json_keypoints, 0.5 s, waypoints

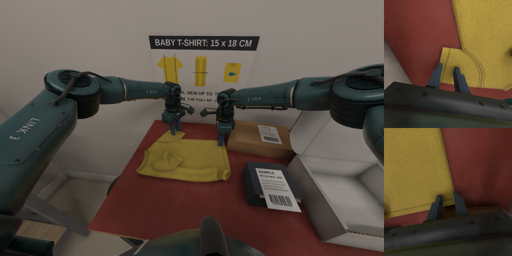R 556 -65 15, 0 0 -100, 100 5 0, 26. L 600 152 17, 0 0 -100, -89 45 0, 27. Base. Head 7 38. Camera 115 11 421, 78 9 -61, 12 -99 0
{"right": {"points": [555.6, -65.5, 134.9, 532.4, -66.2, 14.9, 578.7, -63.9, 14.9]}, "left": {"points": [600.3, 151.7, 137.3, 579.0, 162.1, 17.4, 620.5, 141.0, 17.2]}, "base": [0.0, 0.0, 0.000], "head": [0.120, 0.659]}

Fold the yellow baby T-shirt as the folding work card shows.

{"right": {"points": [551.8, -66.0, 130.9, 530.5, -66.3, 10.6, 576.7, -64.3, 11.3]}, "left": {"points": [600.2, 151.7, 133.3, 580.4, 161.5, 13.3, 619.1, 141.7, 13.2]}, "base": [0.1, 0.0, 0.000]}
